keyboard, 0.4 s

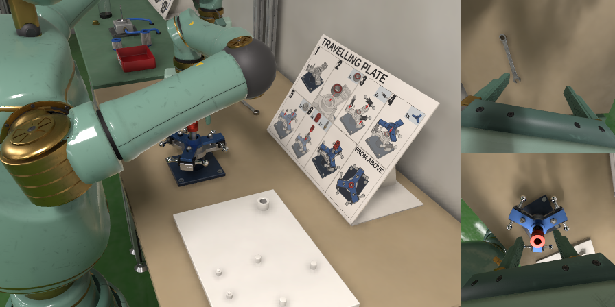R -89 511 906, 0 100 0, 99 0 10, 60. L -54 500 1239, 0 100 0, -100 0 -9, 110. Base. Camera 640, 0 56 83, 100 0 0

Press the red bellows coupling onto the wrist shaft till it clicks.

R> d4 r45 s15 z14
